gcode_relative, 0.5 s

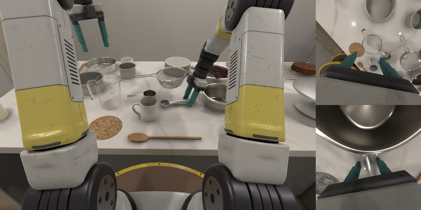R 633 -144 17, -5 27 -96, -98 -18 0, 56. L 607 259 303, -10 -10 -99, 71 -71 0, 80. Camera -48 1 506, 80 1 -61, 1 -100 0

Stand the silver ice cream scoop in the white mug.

T1 G91 G1 X0.1 Y-0.7 Z-0.7 A0.0 B0.0 C0.0 S0.1
